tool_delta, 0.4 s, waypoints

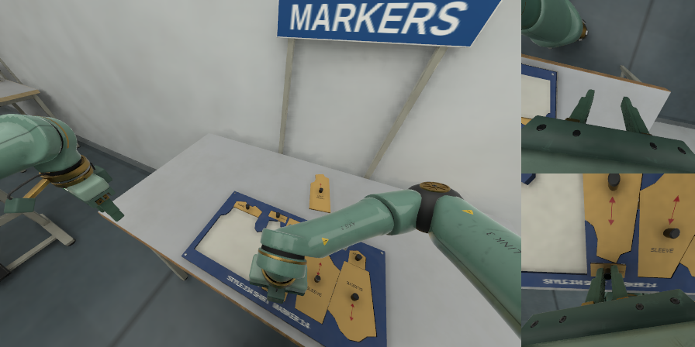R 36 492 119, 0 100 0, 98 0 -19, 12. L -378 367 254, 0 100 0, -90 0 44, 49. Base. Camera 524, 0 68 73, 100 0 0

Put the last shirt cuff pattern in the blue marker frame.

R501499505500500500488 L500500500 B500500500
